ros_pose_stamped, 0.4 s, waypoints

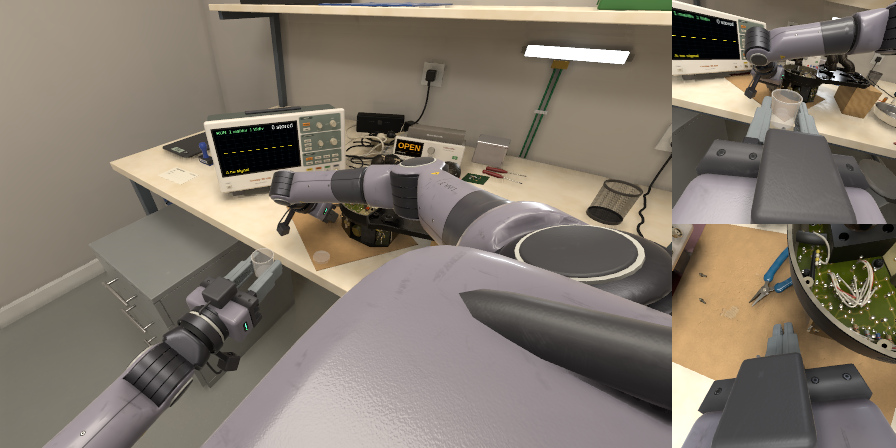R 492 -596 22, -7 -68 -73, -99 11 -1, 3. L 416 -296 126, 15 -99 0, -99 -15 -2, 35. Camera 108 -71 493, 46 -65 -61, -82 -58 0
right_pose: {position: {x: 0.4924, y: -0.5961, z: 0.0222}, orientation: {x: 0.618, y: -0.694, z: 0.248, w: 0.274}}
right_gripper: {position: 0.0032}
left_pose: {position: {x: 0.4160, y: -0.2957, z: 0.1262}, orientation: {x: 0.532, y: -0.465, z: 0.541, w: 0.456}}
left_gripper: {position: 0.0347}

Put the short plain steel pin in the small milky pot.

right_pose: {position: {x: 0.4938, y: -0.5742, z: 0.0512}, orientation: {x: 0.618, y: -0.694, z: 0.247, w: 0.273}}
right_gripper: {position: 0.0051}
left_pose: {position: {x: 0.4161, y: -0.2959, z: 0.1261}, orientation: {x: 0.531, y: -0.465, z: 0.541, w: 0.457}}
left_gripper: {position: 0.0244}
